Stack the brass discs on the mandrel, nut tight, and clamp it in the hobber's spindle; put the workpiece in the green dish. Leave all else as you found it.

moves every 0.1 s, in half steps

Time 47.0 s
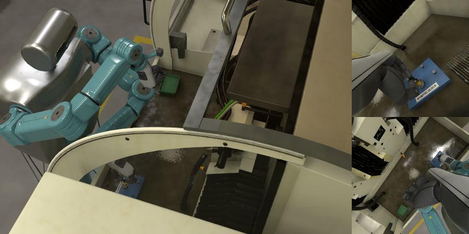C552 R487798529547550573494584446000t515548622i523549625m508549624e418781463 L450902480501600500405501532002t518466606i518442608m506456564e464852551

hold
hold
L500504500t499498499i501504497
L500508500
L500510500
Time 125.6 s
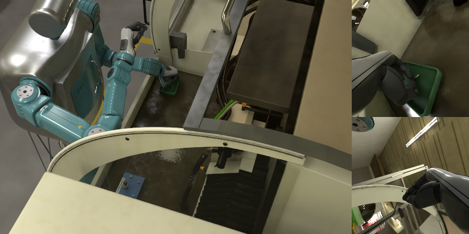C552 R465794582556524579472415545000t512548621i521545623m504549625e438805461 L491916619498600503430501429002t518467606i518444609m507456567e409879632

R462476516491480493500e502482504 Lt500504500i499492499m499499503
R481488508e502496504 Lt500500499m499500505
Re502504501 Lm500500505
Lm500500502
Lm500500502
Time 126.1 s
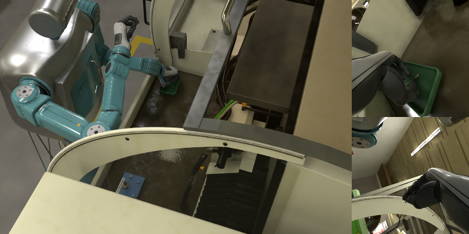C552 R459791584550525583465418546000t512548621i521545623m504549625e439802461 L491916619498600503430501429009t518470606i518436608m506456573e409879632

L500496500
L500484500
L502468497498502499500t499503500i500497500
L510458485495508496500t499504500
L520454468493518489500
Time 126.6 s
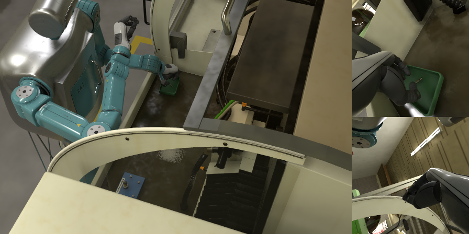C552 R459791584550525583465418546000t512548621i521545623m504549625e439802461 L491911618499600502429501430011t518471606i518434608m506456574e410879632

L533464445488532483500
L544474428484542478500e510496516
L544480415481546475500e511494519
L537482407479548476500e509496517
L525482400477550477500e509496515
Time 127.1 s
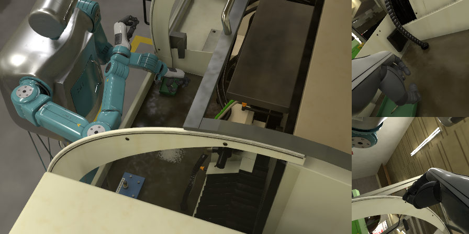C552 R459791584550525583465418546000t512548621i521545623m504549625e439803461 L502902600515598487410508457014t517473606i518433608m506456574e413878635

L516482396476550479500e513496513
L506480392475550483500e517496511
L495480389474548485500e521494512
L485482389474548487500e523494510
L474484391473548489500e525494507
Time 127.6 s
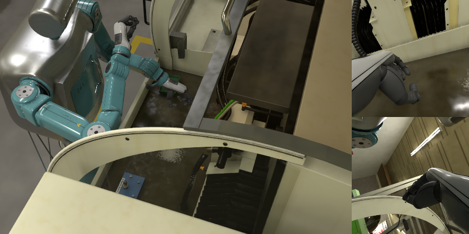C552 R459791584550525583465418546000t512548621i521545623m504549625e439802461 L503896567517588456402520501014t517473606i518433608m506456574e418877637

L467486393472546493500e529494505
L462486396472544496500e536492503
L455488399473542499500e540490501
L449488399473542502500
L444490400472542506500
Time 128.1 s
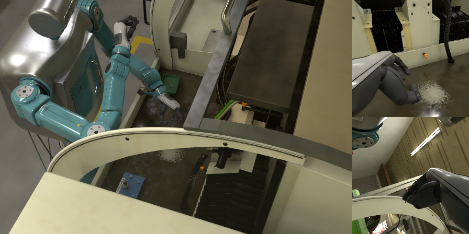C552 R459791584550525583465418546000t512548621i521545623m504549625e439802461 L492892538498574433410528534014t517473606i518433608m506456574e428875637

L440490405473540509500
L438490408475540513500
L435490408476540517500
L434492410481538521500
L434492413483536525500e568472446
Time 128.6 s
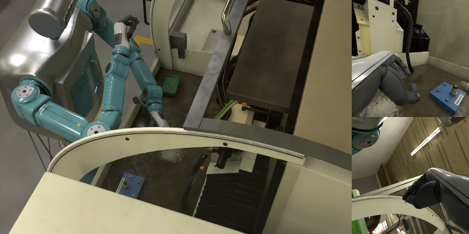C552 R459791584550525583465418546000t512548621i521545623m504549625e439802461 L474888513463555425424528558014t517473606i518433608m506456574e446869630

L434490413488536529500e544482425
L434488410492536532500e516494406
L440482407497530536500e506492395
L458480411504522537500
L474484429511514529500
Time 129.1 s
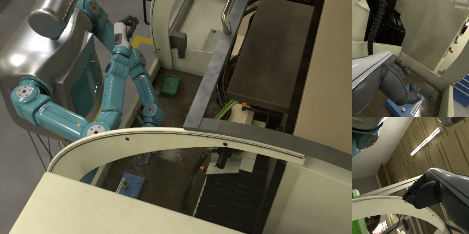C552 R459791584550525583465418546000t512548621i521545623m504549625e439802461 L457884489429535438437510577014t517473606i518433608m506456574e452865605

L487488452510506520500
L496494476507502511500
L498498493
hold
hold
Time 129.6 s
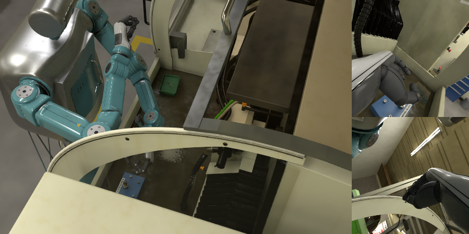C552 R459791584550525583465418546000t512548621i521545623m504549625e439803461 L455882483424531442439500580014t517473606i518433608m506456574e453862598

hold
hold
hold
L500502500
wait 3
Le508496503
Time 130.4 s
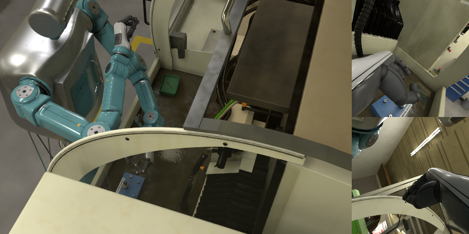C552 R459791584550525583465418546000t512548621i521545623m504549625e439803461 L455882483424531442439500579014t517473606i518433608m506456574e453862598

Le523484506
Le535474507
Le536470506
Le530472503
Le527472501
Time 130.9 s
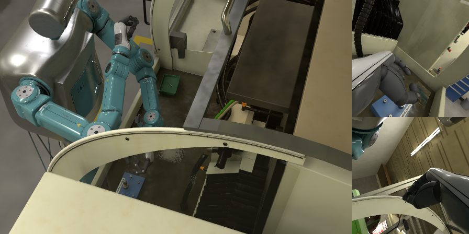C552 R459791584550525583465418546000t512548621i521545623m504549625e439802461 L455882483424531442439500579014t517473606i518433608m506456574e460856599

Le524472499
Le521476499
hold
hold
hold
hold
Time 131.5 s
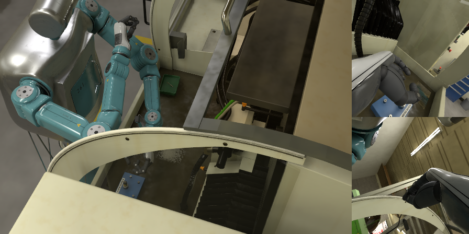C552 R459791584550525583465418546000t512548621i521545623m504549625e439802461 L455882483424531442439500579014t517473606i518433608m506456574e465852599

R500510500e505542504 L500510500e490524503
R502528501e509582505 L500528500e479558504
R503544500e511594506 L500546500e472580503
R503552500e509590505 L500552500e466586498
R500552500e509580505 L500552500e467580497
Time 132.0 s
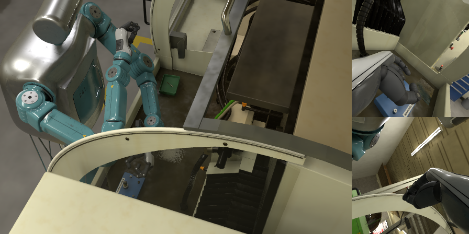C552 R460798584550525583465418546000t512548621i521545623m504549625e441821462 L455889483424531442439500579014t517473606i518433608m506456574e459867599

R498544499e510566503 L500544500e477570497
R500540500e510560503 L500540500e481566498
R500538500e512556504 L500538500e480564497
R497528500e515548504 L500528500e483562499
R497512500e511530506 Le482542496
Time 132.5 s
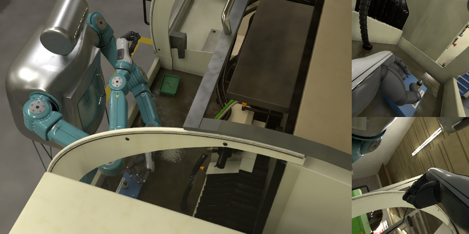C552 R459810584550525583465418546000t512548621i521545623m504549625e444837463 L455902483424531442439500579014t517473606i518433608m506456574e453885598

hold
hold
hold
hold
hold
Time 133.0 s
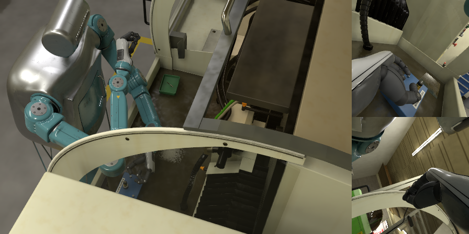C552 R459810584550525583465418546000t512548621i521545623m504549625e444838464 L455901483425531442439500579014t517473606i518433608m506456574e452887598

Le519490508
L496502499e541476512
Le551466512
Le547464509
Le542464505
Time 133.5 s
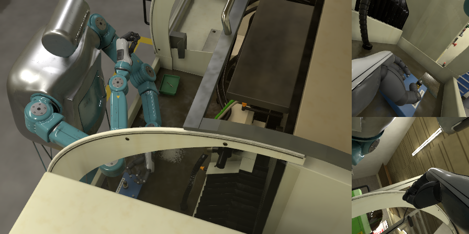C552 R459810584550525583465418546000t512548621i521545623m504549625e444838464 L455901483424531442439500579014t517474606i518433608m506456574e461881600

Le537466501
L502502501e531468499
Le527470498
Le521474496
hold
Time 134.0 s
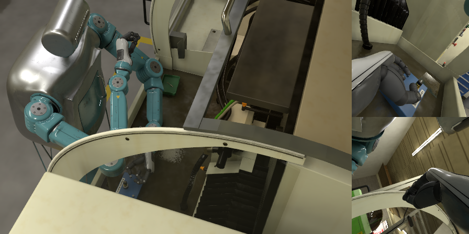C552 R459810584550525583465418546000t512548621i521545623m504549625e444838464 L455902483424531442439500579014t517474606i518433608m506456574e469872600

hold
hold
L489506494
L480512487
L475516483
L477516484498500499500
